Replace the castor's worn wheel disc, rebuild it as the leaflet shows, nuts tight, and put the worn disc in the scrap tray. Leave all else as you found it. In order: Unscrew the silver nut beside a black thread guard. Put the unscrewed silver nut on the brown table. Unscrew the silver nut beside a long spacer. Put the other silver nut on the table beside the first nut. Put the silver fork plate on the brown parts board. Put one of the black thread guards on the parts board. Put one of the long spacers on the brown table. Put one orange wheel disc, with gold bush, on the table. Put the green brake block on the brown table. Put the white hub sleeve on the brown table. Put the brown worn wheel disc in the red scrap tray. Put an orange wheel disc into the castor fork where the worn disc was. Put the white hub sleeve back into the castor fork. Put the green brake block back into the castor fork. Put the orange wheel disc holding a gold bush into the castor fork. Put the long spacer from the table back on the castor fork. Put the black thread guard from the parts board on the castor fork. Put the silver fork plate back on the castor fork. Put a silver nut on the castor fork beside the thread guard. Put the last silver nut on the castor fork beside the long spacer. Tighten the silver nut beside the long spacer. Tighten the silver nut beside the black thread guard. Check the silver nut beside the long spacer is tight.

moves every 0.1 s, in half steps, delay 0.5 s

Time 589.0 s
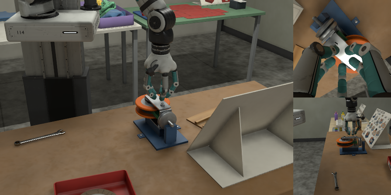C526 R512630520500600499465501594029t500477647i521493646m513518647r487519647l479493646e450495559

R492504513502482500500
hold
hold
hold
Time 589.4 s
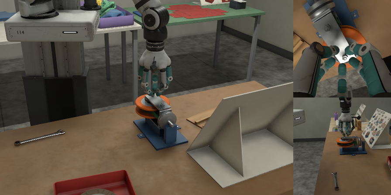C526 R508631528500600499441501581029t500477647i521493646m513518647r487519647l479493646e449492563

R497504504t500502499i499500499m499498499r501498499l502500499
R497508504t500505498i494502497m496494497r504494497l506502497
R497510504t500501500i501500500m500499500r500499500l499500500
R498508502t500502499i497501499m498497499r502498499l503501499
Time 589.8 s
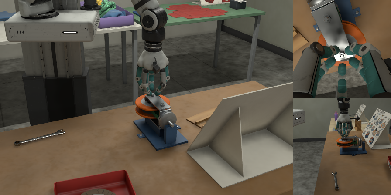C526 R507632530500600500435500576029t500477647i521493646m513518647r487519647l479493646e449492563

R498506502t500505498i494502497m496495497r504495497l506502497
Ri493502497l507502497
R498500502t500498501i503499502m502503502r498502502l497499502
Rt500497501i504498502m502503502r497503502l496499502
Rt500496502i505498503m503504503r497504503l495498503
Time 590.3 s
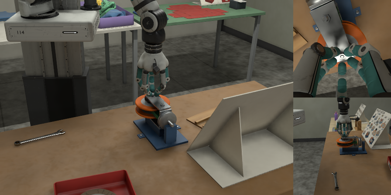C526 R507634530500600500435500576023t500480646i519494645m512515646r489516645l481494645e450493563

hold
Rt500500501m500501501
Rt500504501i497501501m498497501r502497501l503501501
Rt500505500m497496500l504501500
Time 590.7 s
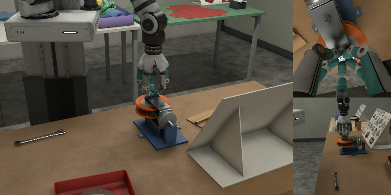C526 R507635530500600500435500576018t500482645i516495644m510513645r490513645l484495644e451493563

Rt500505500i495502500m497495500r503496500l505502500
Rt500506500i494502500m496495500r504495500l505502500
Rt500501500i494502500m497495500r504495500l505502500
Rt500499499i494502499m499499499r504495499l505502499
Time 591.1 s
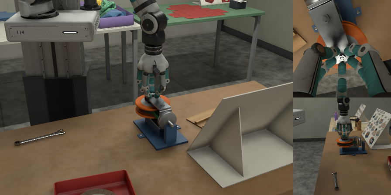C526 R507635530500600500435500576022t500481647i519494647m511515647r489516647l481494647e451493563

Ri499501499r501498499l506502500
Rt500505498i494502497m496495497r504495497l504501498
Rt500509497i491503494m493491495r506492494l508502494
R498500500500502500500t500506498i494502496m495494497r503495496l504501496
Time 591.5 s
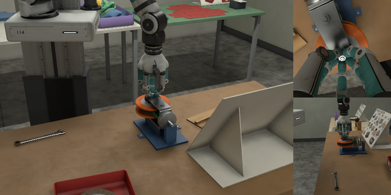C526 R507635530500600500435500576011t500486648i514496648m508510648r492511648l487496647e451493563

R498498502498520500500t500506498i494502497m495494497r504495497
R498498502498544500500t500506497m496494496
R498498502500570500500r504494497
R498498500500590500500m495493496r504494496l505500498
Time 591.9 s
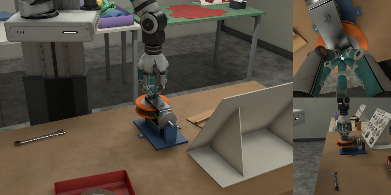C526 R507635530500600500435500576007t500486647i511497646m507509647r494508647l490497646e451493563

R498498502500598498500t500508496i493502496m495493495r505493495l506500497
R498496502500600498500m494492495l507501497
R498498502500602500500t500509495i492502495m494492494r505492494l507501496
R497498504500602500500
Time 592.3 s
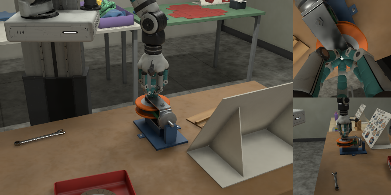C526 R507635530500600500461500592007t500486647i510497646m506509647r494508647l490497646e451493563

R495498503500602500500i493502496l507500496
R496498501500602500500
R498498502500602500500i495503497l508499496
R497498504500600498500
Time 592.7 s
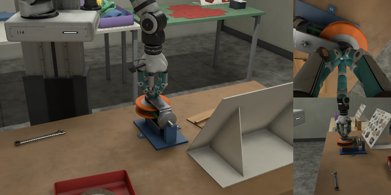C526 R507635530500600500533500594006t500487647i510497646m506508647r494508647l490498646e451493563

R495498503500600498500
R495496503502602500500
R495498503502602500500
R495498503500602500500i495501498
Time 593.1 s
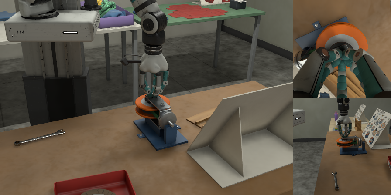C526 R507635530500600499589500545006t500487647i509497645m505508646r494508646l489498646e451493563

R495498503500602500500
R495498503500602500500
R495498505500600500500
R495498505500600500500
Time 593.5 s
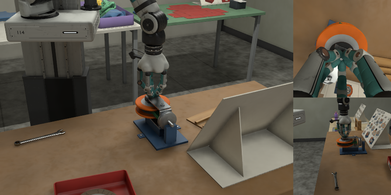C526 R507635530500600500596500473006t500487647i509498645m505509646r493509646l489498646e451493563

R497498506500602500500
R497498506500602498500
R497498504500600498500
R497498504502602500500
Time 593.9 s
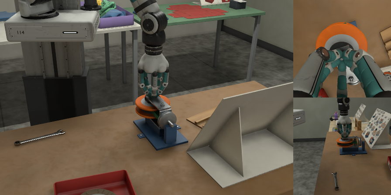C526 R507635530500600499551499414006t500488646i509498646m505509646r493509647l489498646e451493563

R497498506502602500500
R497498506500602500500
R497500506500600500500t499507496m494492494r505490494
R497498506500600498500
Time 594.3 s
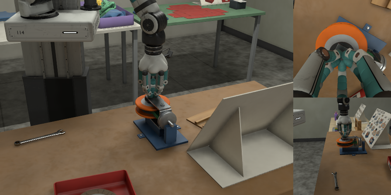C526 R507635530500600499479499402006t500488646i509498646m506509646r494509647l489498646e451493563

R497498506500602498500
R497498506500598500500
R499498506500580500500t499507496r503491495l506501497
R499498506500558500500
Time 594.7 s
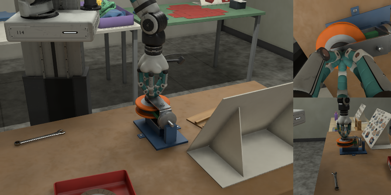C526 R507635530500600500418500443004t500489646i509498646m506508646r495508646l490497645e451494563

R499498504500532500500
hold
hold
R498498502500500500500
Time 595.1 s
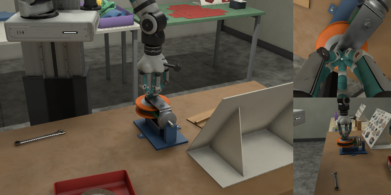C526 R507635530500600500400500508004t500489646i509497646m506507646r495508646l491497645e451493563

hold
hold
hold
R498498502
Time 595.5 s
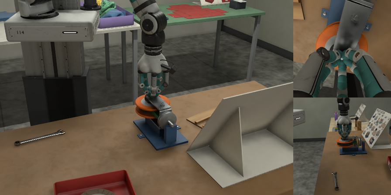C526 R507635530500600500403500523003t500489646i509497646m506507645r495507646l490497645e451493563

Rt499507496m493494495r503491495l506501497
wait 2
Ri495501497
Rt500503498i498500499m497497498r501496498l503501498
Rt500499500i501500500m501500500r501500500l501500500
Rr500501500l499500500
Ri501500500m500501500
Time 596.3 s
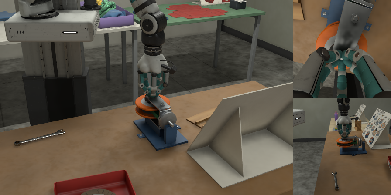C526 R507635530500600500403500523003t500489646i509497646m505507645r494507646l490497646e451493562

Rt500499500i501500500m500501500r499501500l499499500
Ri502499500m501502500l498499500
Rt500494500i505498500m504505500r496505500l495498500
Rt500493500i508497500m505507500r495507500l494497500
Rt500495500l494498500
hold
Rl498499501
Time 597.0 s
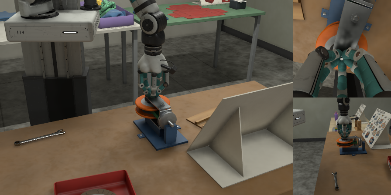C526 R507635530500600500403500523008t500486646i511497646m506509646r494509646l488497646e451493562

Rm501501501
hold
R500498502
R500496502500486500500
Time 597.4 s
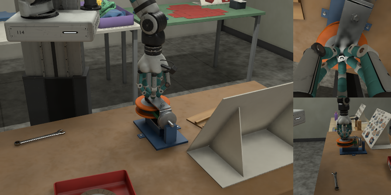C526 R507635530500600500403500523023t500480646i519494646m511516646r489516646l481494646e451493562

R499496504500464500500
R497496504500438500500
R498498502500414500500
R498498500500400500500
R498498500500396500500
R496498501500396500500
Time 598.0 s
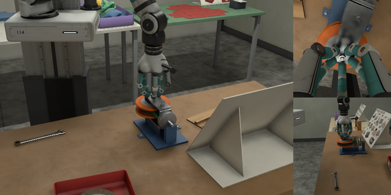C526 R507635530500600500401500511024t500480646i519494646m512517647r489516646l481494647e451493563

R498498502500398500500
R498498502500398500500
R498498502500396500500
R498498502500396500500
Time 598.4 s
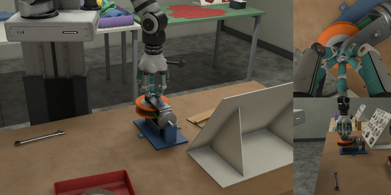C526 R507635530500600500417500444024t500480646i519494646m512517647r489516646l481494647e451493563

R498498502500396500500
R498498502500398500500
R498498502500398500500
R498498500500396500500
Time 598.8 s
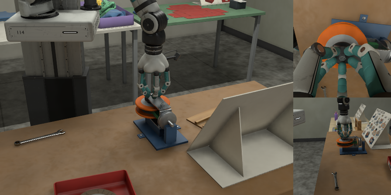C526 R507635530500600500479500402024t500480646i519494646m512517647r489516646l481494647e451493563

R498498500500394500500
R498498502500394500500
R497498504500394500500
R497498504500394500500
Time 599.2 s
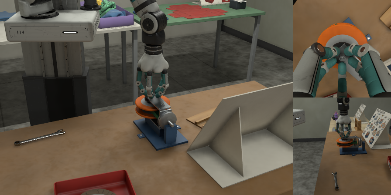C526 R507635530500600500552500415024t500480646i519494646m512517647r489516646l481494647e451493563

R498496502500396500500
R498496502500398500500
R498498502498396500500
R497500504498392500500
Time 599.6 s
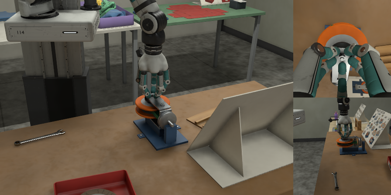C526 R507635530500600500597500477024t500480646i519494646m512517647r489516646l481494647e451493563

R500498502500392500500
R500498502500396500500
R498498500500398500500
R498498500500396500500
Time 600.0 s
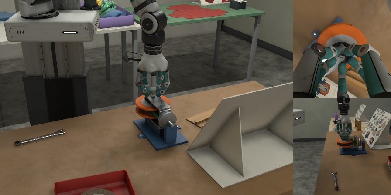C526 R507635530500600500586500552024t500480646i519494646m512517647r489516646l481494647e450493563

R498498500498396500500
R498498502498398500500
R498498502500408500500
R498500502500426500500
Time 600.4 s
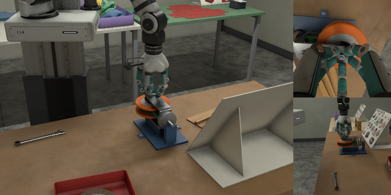C526 R507635530500600500524500597024t500480646i519494646m512517647r489516646l481494647e451493563

R498500502500452500500
hold
R498498502500496500500
hold
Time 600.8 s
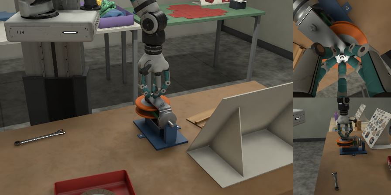C526 R507635530500600500452500588024t500480646i519494646m512517647r489516646l481494647e451493563

hold
Rt500503501i497501501m498497500r501497501l504501500
Rt500504501i496501501m497496500r502496501l505502500
Rt500505500i495502500m497495500r503496500l505502500
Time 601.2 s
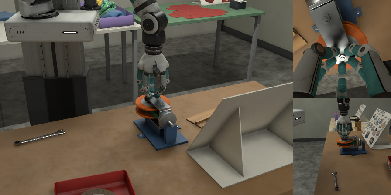C526 R507635530500600500435500576024t500480646i519494646m512517647r489516646l481494647e451493563

Rt500506499i494502499m496495499r504495499l506502499
Rt500506499i494502499m496495499r504495499l506502499
Rt500505500i499500500m497495500r503495500l505502500
R498500502500512500500t500499500m500499499r501499500l505502500
R498500502500532500500t500501499i494502497m498496497r503497498l503501498
R498502502500556500500t500505497i489504495m495492495r505493495l507502495
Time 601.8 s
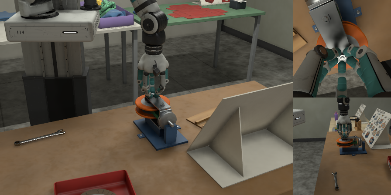C526 R507635530500600500435500576015t500485647i515495647m509513647r491513647l486495647e451493563

R498500502500580500500t500507496i488504494m493490494r506491494l508503494
R498500502500596500500m494492495l507502495
R498500502500600498500t500504498i490504494r504495496
R498500502500602498500t500502499i491504495m497495497r503497497l504501498
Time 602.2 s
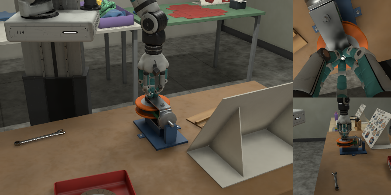C526 R508635530500600500440500580011t500487647i515495648m508512648r492510648l490497648e451493563

R498500502500602500500t500501500i492504495
R497502504500602500500
R497502504500602500500
R497502504500600500500i494502496
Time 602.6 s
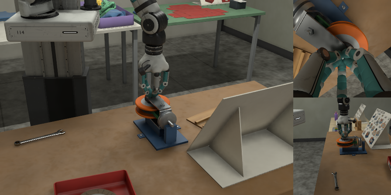C526 R507635530500600500496500600002t500491644i512495647m505508645r495506645l493498645e451493563

R497504504500600500500
R497504504500602500500t500502499i494502497r503496497l506502496
R497504504502602498500i493502497m497495497r504496497
R497504504502600498500
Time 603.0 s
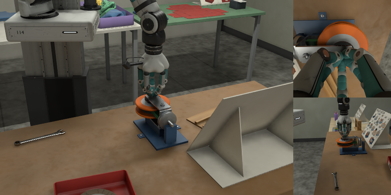C526 R507634530501600499566500575000t500492644i510496646m504507645r495506644l492497645e451493563

R495504503500600500500
R495504503500602500500
R495504503500602500500
R495504503500602500500i494502496m497495496l507502496
